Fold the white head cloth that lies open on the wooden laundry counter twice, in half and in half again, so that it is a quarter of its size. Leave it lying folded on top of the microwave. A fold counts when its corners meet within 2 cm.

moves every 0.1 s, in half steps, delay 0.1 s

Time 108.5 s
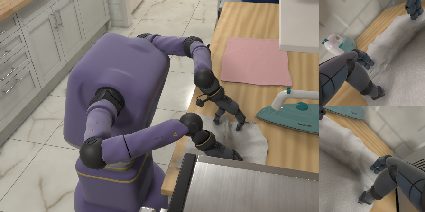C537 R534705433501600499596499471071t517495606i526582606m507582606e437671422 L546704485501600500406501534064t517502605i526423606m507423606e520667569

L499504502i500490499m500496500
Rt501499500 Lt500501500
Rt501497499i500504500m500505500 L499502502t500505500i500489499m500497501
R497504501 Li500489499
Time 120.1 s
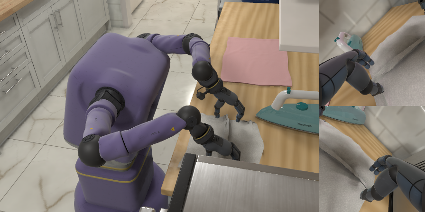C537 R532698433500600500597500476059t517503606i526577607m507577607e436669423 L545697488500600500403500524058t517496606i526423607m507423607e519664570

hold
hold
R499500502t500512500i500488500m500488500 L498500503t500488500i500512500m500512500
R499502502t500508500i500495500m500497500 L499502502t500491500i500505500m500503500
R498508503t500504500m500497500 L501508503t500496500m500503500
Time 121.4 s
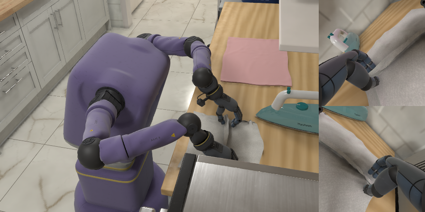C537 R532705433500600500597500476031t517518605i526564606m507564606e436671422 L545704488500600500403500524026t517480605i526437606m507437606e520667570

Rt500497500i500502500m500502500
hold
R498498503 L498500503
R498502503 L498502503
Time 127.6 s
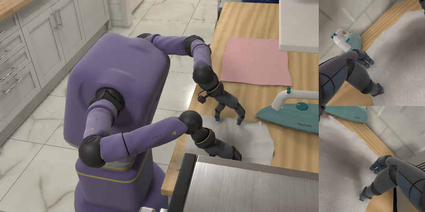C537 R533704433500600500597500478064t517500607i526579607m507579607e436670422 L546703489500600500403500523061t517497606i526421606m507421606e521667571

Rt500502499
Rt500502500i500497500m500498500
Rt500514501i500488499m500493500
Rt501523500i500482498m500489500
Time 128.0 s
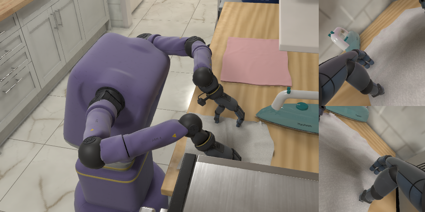C537 R533705433500600500597500478062t517500606i526578606m507578606e436670422 L546704489500600500403500523062t517499606i526421606m507421606e521668571

R498500503t500517500i500487499m500493500 L498500503
R499504502t500493499i500508500m500508500 L499504502
R499506502t499483499 L499504502
R499498502t500480498 L498498503
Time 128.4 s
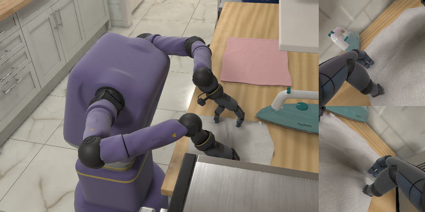C537 R533705433500600500597500478044t517512606i526572606m507572606e436670422 L546704489500600500403500523062t517499606i526421606m507421606e521668571

R498496503t500485498
Rt500494498 Lt499499500
Rt500502500
Rt500505501
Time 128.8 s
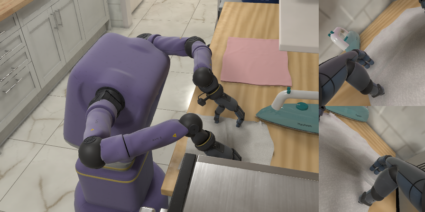C537 R533705433499600500597501478068t517496605i526579606m507579606e437670422 L546704489499600500403499523062t517499606i526421606m507421606e522668571

Rt500505501
R499500502 L499500502
R499502502 L499502502
R498504503 Lt500499500i500499501
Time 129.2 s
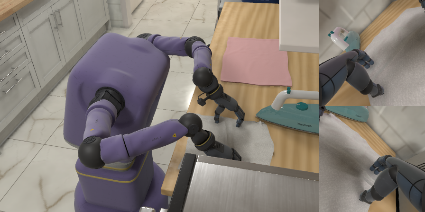C537 R533705433500600500597500478062t517501605i526579606m507579606e436670422 L546704489499600500403500523062t516499605i526421606m507421606e521668571

R499506502 L498504503
R499508502
R497508501t501502500i500499500m500499500 Lt500498500i500501500
R493508503t501511501i500493500m500496500 L496504502t501489501i500508500m500504500
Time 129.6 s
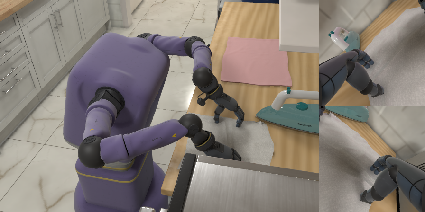C537 R533705434500600500597500478063t516501605i526579606m507579606e437670422 L546704489500600500403500523062t517498605i526421607m507421607e522668571

R491508504t501521500i500486499m500492500 L492504505t501478499i500515499m500508500
R489506502t502532496i500479497m500488499 L491504504t502467495i500523496m500513499
R492506502t503534493i500477495m500488498 L492506505t502467493i500523495m500512498
R492508502t503529491i500479494m500488498 L493504503t502474492i500521494m500512498
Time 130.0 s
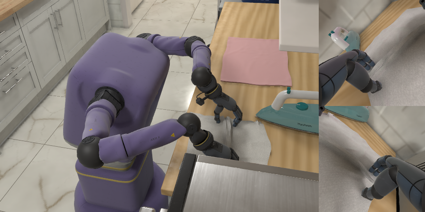C537 R531705434499600500597501478030t517521605i526566605m507566605e435671422 L544704489499600500403499523026t517477604i526434605m507434605e522668571

R491504504t501513497i500485497m500492500 L491502504t501488496i500515496
R488500504t500499502i500493500m500498502 L488500504t500502501i500505499m500499501
R488500504t499493504i500498501 L490498505t499515505i500496502m500494503
R490502505t499490504i500502502m500505503 L490500505t498521506i500492503m500492503
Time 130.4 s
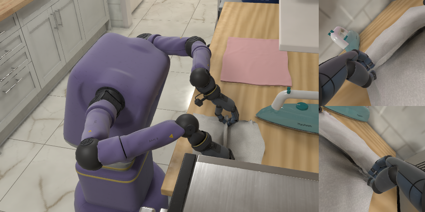C537 R530706434500600500597500478000t518537601i526553604m507554604e434672422 L543705490500600500403500523001t518462600i526445603m507445603e522668572

R491502504t499486503i500506502m500507502 L490500505t498518504i500492503m500492503
R493504503t499484503i500508502m500509502 L495502504t499513503i500492503m500492503
Rt499485502i500508502m500508502 Lt499510502
R497506501t499487502i500507502m500507502 Lt500508502i500496502m500496502
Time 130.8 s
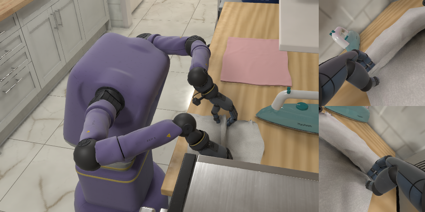C537 R529705435501600500597499478019t517525604i526560606m507560606e433672422 L542704490500600500403500523026t517480605i526437606m507437606e522668572

Rt499488501i500505501m500505501 Lt500507501i500497501m500497501
Rt500490501
hold
Li500499500m500499500
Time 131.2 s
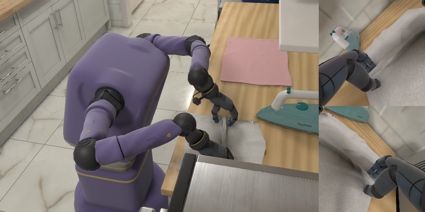C537 R529705435500600500597500478033t516516605i526564607m507564607e433672422 L542704490500600500403500523033t517484606i526435607m507435607e522668572

Rt500501500i500499500m500500499 Lt500503500
R496506502t501508499i500495499m500497499 L496504502t500502500
R496494502t501514498i500491498m500495499 L496492502i500499500m500499500
R496480502t501516498i500490498m500495499 L498478503t500507500i500495500m500495500
R496466502t501506499i500496499m500499500 L498466503t500504500m500496500
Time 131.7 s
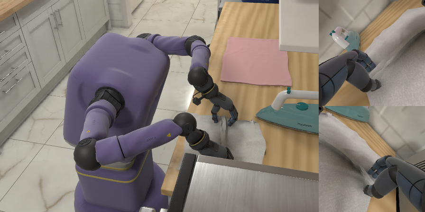C537 R529705434499600500597501478022t517523604i526560606m507560606e433671422 L542703490499600500403499523035t516486606i526435607m507435607e522667572

R498464503t500493501i500505501m500506501 L498466503t500501500i500498500m500498500
R498478503t499485502i500510501m500510501 L498480503
Rt499486502
hold
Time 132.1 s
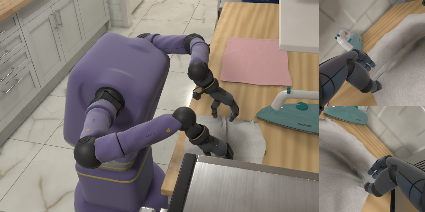C537 R529699434500600500597500478031t517518605i526565606m507565606e433670422 L542698490500600500403500523041t516488606i526432607m507432607e521665572

Rt500496500
hold
R499498502
R502506501 L500506500
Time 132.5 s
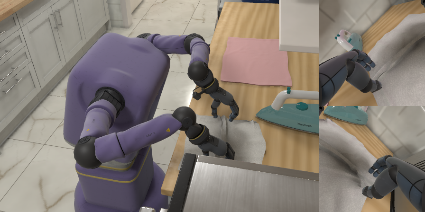C537 R529699434500600500597500478040t516512606i526568606m507568606e433670422 L542698490500600500403500523040t517488606i526432607m507432607e521665572

R502514501 L503514499
R501518503 L502520501
R499518502 L499518502
R498514503 L499514502
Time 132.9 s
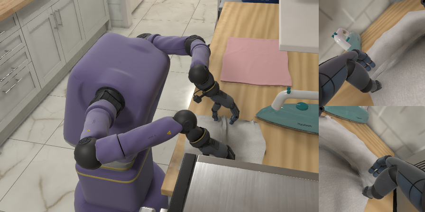C537 R529703434500600500597500477040t516512606i526568606m507568606e433671422 L542702490499600500403499523040t517488606i526432607m507432607e522667571

R498508503 L498510503
R499502502 L498504503
hold
hold
hold
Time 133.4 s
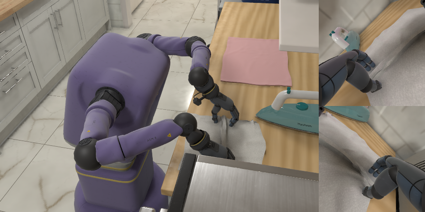C537 R529705434500600500597500478040t517512606i526568606m507568606e433671422 L542704490500600500403500523040t517488606i526432607m507432607e522668571

R498498503
R498502503 L498500503
R498504503 L498504503
hold
R499504502t501500500 L499506502i500500499m500500499
Rt501499500i500501500m500501500 Lt500500499
R500506500t501495500i500504500m500504500 L501504503t500504499i500496499m500496499
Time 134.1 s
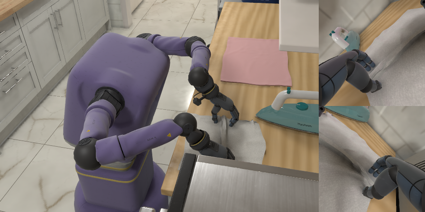C537 R529705434500600500597500478040t516512605i526568606m507568606e433671422 L542704490500600500403500523040t516488606i526432607m507432607e522668571

R502504501t501497500i500501500m500501500 L504502500t501502499i500498500m500498500
R502504501t501490500i500507500m500507500 L507502500t501509500i500492501m500492501
R503504499t501494500i500502500m500502500 L507502500t501505501i500496501m500496501
R504504500t501486499i500509500m500511500 L509502501t500513500i500487500m500487500
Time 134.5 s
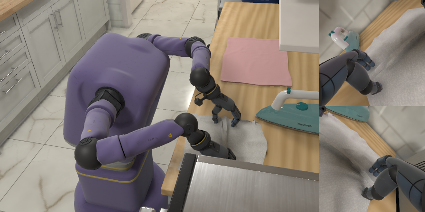C537 R530705434500600500597500478049t517507605i526572606m507572606e434671422 L543704489500600500403500523050t517493605i526428606m507428606e522669571

R504504500t501491499i500503500m500506500 L509502501t500504500i500492500m500493500
R504502500t501485499i500512500m500515500 L507502500t500509500i500484499m500485499
R504502500t500494500i500505500m500508500 L507502500t500505499i500491499m500491499
R504504500t499495500i500514500m500517499 L509502501t500511498i500484498m500485498
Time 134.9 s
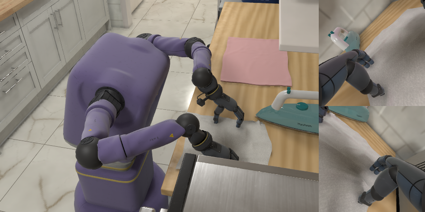C537 R531705434500600500597500478073t518493605i526581606m507581606e435671422 L545704489500600500403500523070t517502606i526416606m507416606e521669571

R502504501t499501501i500508500m500511499 L507502500t500509498i500497500m500498500
R502504501t499496499i500514499m500517498 L507500500t500512497i500496501m500496501
R503504499t500495499i500510499m500513498 L507500500t500509496i500500501m500500501
R503504499t500495498m500510498 L504502500t500504499
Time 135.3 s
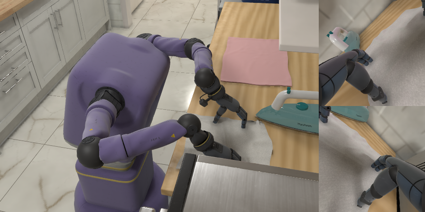C537 R532706433500600500597500478083t517490604i526598605m507598605e436670422 L548704488500600500403500523082t517515602i526408606m507408606e521670570

Ri500501500 Lt500497501
Rt499498499i500496501m500499500 L501502503t500495503
Ri500494501m500497500
Ri500493502m500496501 Li500500501m500500501
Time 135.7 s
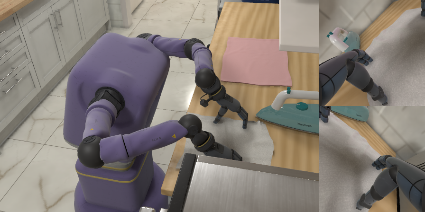C537 R533706433500600500597500478083t517487603i526599605m507599605e436670422 L548704488500600500403500523082t517512604i526408606m507408606e521670570

Ri500493501m500496501
Rt500501500i500493501m500496501 Lt500499501
Rt500502500i500493501m500495500
Rt501503501i500493501m500496501
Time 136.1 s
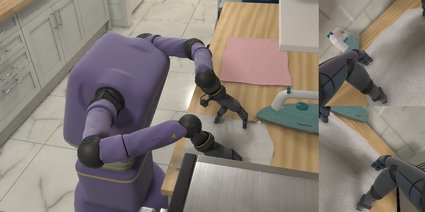C537 R533706433500600500597500478083t516487603i526594606m507594606e436670422 L548704488500600500403500523082t517512604i526408607m507408607e521670570

Rt501504501m500497501
Rt501504502m500498501 Lm500501500
Rt501505502i500496501m500498501 Li500501499
Ri500496501 Lm500501499
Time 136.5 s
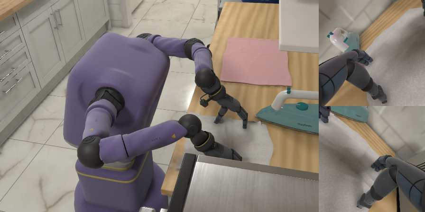C537 R533706433501600500597499478083t517490604i526591606m507591606e436670422 L548704488500600500403500523082t517511604i526408607m507408607e521670570

Rt501504501
Ri500497501m500500501
Ri500498501
Rt500502500
Rm500501500 Lm500501501
Ri500499500 Li500501501
hold
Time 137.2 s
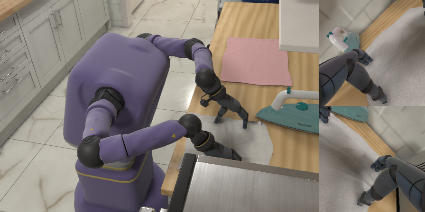C537 R533705433501600500597499478082t518493605i526591607m507591607e436670422 L548704488500600500403500523082t517511604i526408606m507408606e521670570

Rt500500499m500502500
hold
Ri500499500m500502499
Rt500501500
Rt499497501i500499500
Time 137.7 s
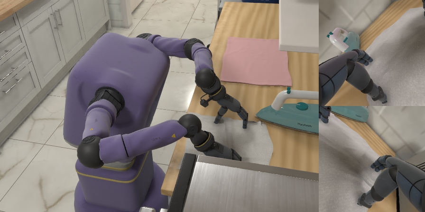C537 R533706433501600500597499478083t518493604i526591607m507591607e436670422 L548704488500600500403500523082t517511604i526408606m507408606e521670570

Rt499496500
Ri500499500
Rm500502500
Rt500499499
Lt500499500
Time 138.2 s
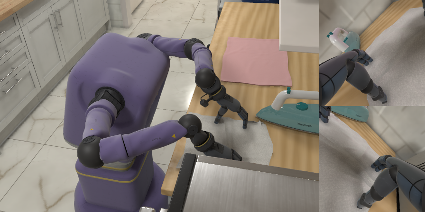C537 R533706433500600500597499478083t517489604i526592606m507592606e436670422 L548704488500600500403500523082t517511604i526408606m507408606e521670570

Ri500499501
Rt500501501
Rt500500501
hold
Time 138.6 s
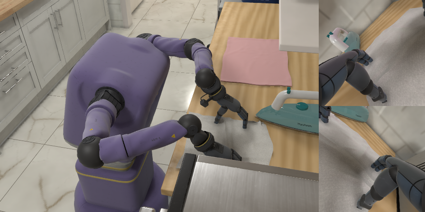C537 R533706433501600500597499478083t517489604i526592607m507592607e436670422 L548704488500600500403500523082t517511604i526408606m507408606e521670570

Lt500499500
hold
Lt500499500
Lt500499500m500502501
Rt501501500i500498500 Lt500498500
hold
Lt500498501
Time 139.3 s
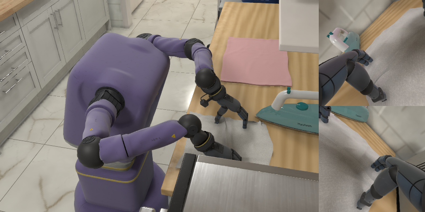C537 R533706433501600500597499478083t517489604i526592607m507592607e436670422 L548704488500600500403500523082t517508604i526408607m507408607e521670570

hold
Lt500501500
hold
Rm500501500 Lt500502499i500501500m500501500
hold
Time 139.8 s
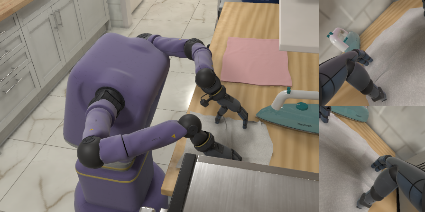C537 R533706433501600500597499478083t517489604i526592606m507592606e436670422 L548704488500600500403500523082t517509604i526408607m507408607e521670570

Rm500501500 Lt500501500
Rm500501500 Lt500501500
Rt500501500m500501500
Rm500500499 Lt500501500
Rt499502500m500500499
Rm500501500
Rt500502500i500498501m500500501 Lt501500500
Rt500502500
Rt500503500i500497501
Rt501503501
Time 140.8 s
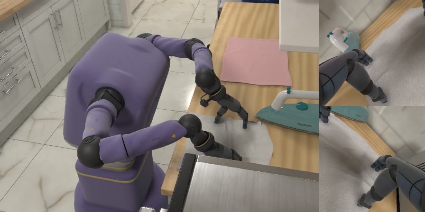C537 R533706433501600500597499478083t517492604i526592607m507592607e436670422 L548704488500600500403500523082t517511604i526408606m507408606e521670570

Lt500499500
Lt500498500
Lt500498500
Lt500498500
Lt500498500
Lt500498501
